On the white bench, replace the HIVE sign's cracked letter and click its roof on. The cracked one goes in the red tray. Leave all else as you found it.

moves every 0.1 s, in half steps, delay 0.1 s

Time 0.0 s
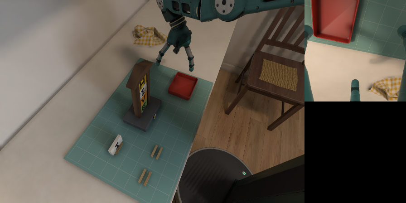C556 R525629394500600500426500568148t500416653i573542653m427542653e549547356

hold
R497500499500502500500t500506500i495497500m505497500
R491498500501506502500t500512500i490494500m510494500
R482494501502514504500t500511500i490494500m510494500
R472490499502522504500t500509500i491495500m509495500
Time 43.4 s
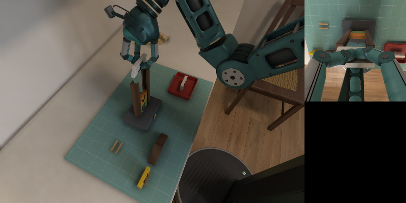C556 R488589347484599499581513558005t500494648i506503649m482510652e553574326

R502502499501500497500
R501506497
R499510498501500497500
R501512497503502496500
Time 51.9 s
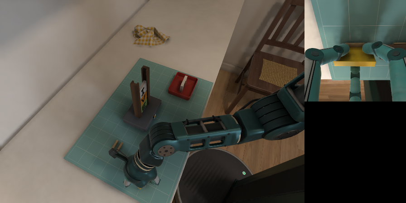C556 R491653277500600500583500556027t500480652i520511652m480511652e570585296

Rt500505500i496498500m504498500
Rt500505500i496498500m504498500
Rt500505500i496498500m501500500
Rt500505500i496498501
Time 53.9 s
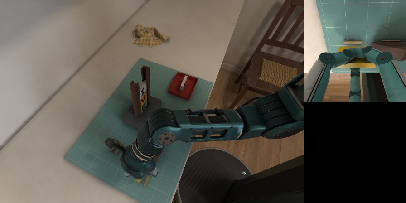C556 R489641283497600501583502556004t500495652i506503651m483510652e571585297

R464430576500498504500
R462430577501498506500
R461434575
R461438575500498504500
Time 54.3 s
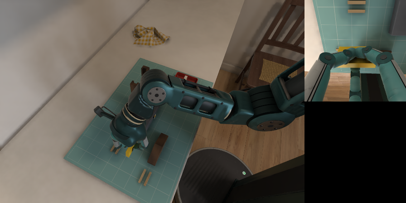C556 R481626299493600500582506557004t500495652i506503651m483510652e565584301

R459434572500498504500
R461430571500500504500
R469428573501500506500
R478428573501498506500
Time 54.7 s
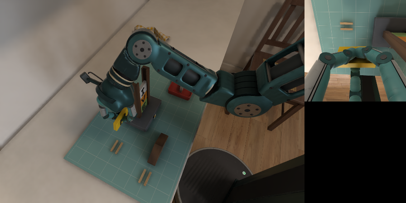C556 R473611315489599499581509557004t500495652i506503651m483510652e554579308

R485430574501498506500
R493432576501500506500
R512436577
R533442573501500502500
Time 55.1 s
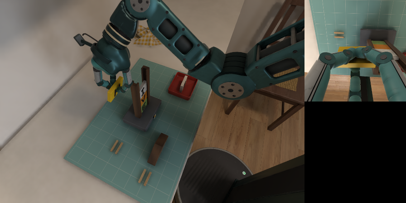C556 R470596332484599500580513558004t500495652i506503651m483510652e547574317

R555458564
R569474552
R563492532499502498500
R549506515498502496500
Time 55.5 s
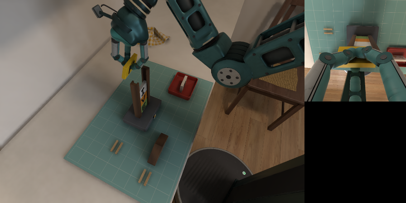C556 R482587345483599500580514558004t500495652i506503651m483510652e549573325

R528512505498500496500
R513512502
hold
hold
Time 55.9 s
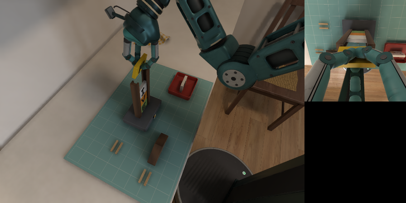C556 R488590346484599499581513558004t500495652i506503651m483510652e554575326

hold
R502500499
hold
hold
hold
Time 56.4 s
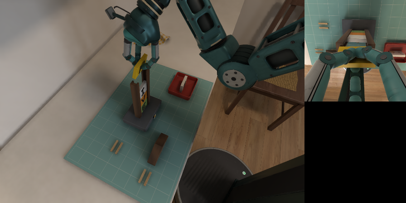C556 R488590346484599499581513557004t500495652i506503651m483510652e554575326

R498504501497500499500
R497508499
R497510499497504499500
R499510498497508499500
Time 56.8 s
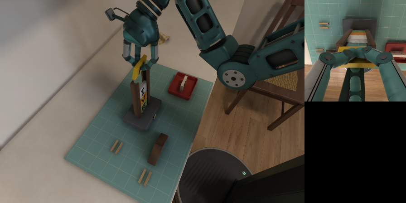C556 R488591346485599498581513557004t500495652i506503651m483510652e554575326

R502510499499508498500
R504508498500506500500
R504506498
R504506498
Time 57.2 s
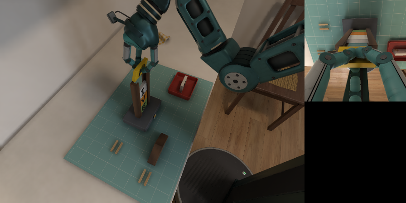C556 R488593346485599498584514553004t500495652i506503651m483510652e555576325

R503504501
R504502503502498499500
R503502501504496498500
R500502500507494496500
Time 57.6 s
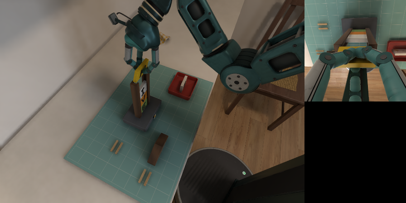C556 R489594346486599498584513553004t500495652i506503651m483510652e556576324

R499504498509492495500
R500504496509492495500
R498504496505496493500
R493506499498498488500
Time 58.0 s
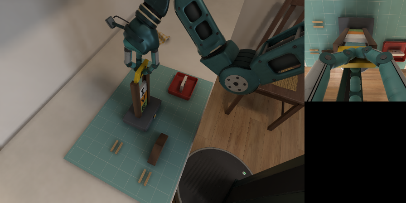C556 R489594345489599504581507558004t500495652i506503651m483510652e555576323

R491508500494500485500
R492510502494500485500
R492510502492500486500
R495506503494500489500
